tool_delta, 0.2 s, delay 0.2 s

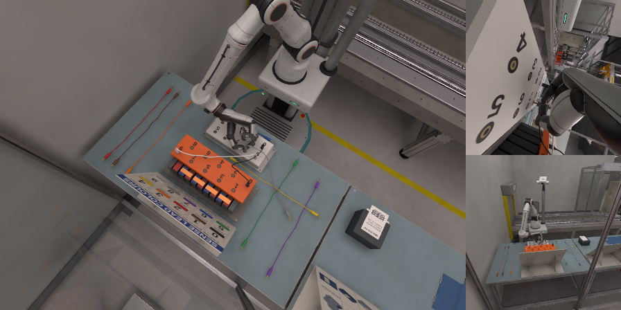R 114 1040 412, 23 44 -87, 96 4 28, 0, tips 25 51 155, 26 78 157, 9 62 93, -14 60 83, -31 58 76. Base. Camera 1113, 5 94 35, 100 -5 0

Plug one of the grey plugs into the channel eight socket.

R508500503500500500501t503519491i503483491m500501498r500501498l500500499 B500500500
